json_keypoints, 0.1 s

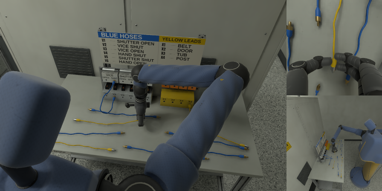R 702 -143 44, -3 -1 -100, 99 16 -3, 5, tips 0 -17 158, 15 9 160, -15 14 159. Base. Camera -105 -270 1073, 70 10 -71, 14 -99 0
{"arm": {"points": [705.2, -142.7, 164.1, 689.5, -145.4, 44.5, 714.4, -141.4, 43.8], "thumb": [0.0, -16.5, 157.8], "index": [15.2, 8.5, 159.6], "middle": [-15.2, 13.9, 159.3]}, "base": [0.0, 0.0, 0.000]}

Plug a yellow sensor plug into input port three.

{"arm": {"points": [727.8, -185.5, 173.6, 711.5, -194.0, 54.6, 729.5, -185.3, 53.2], "thumb": [0.0, 0.5, 147.9], "index": [15.2, -5.5, 151.6], "middle": [-15.2, -0.1, 152.3]}}
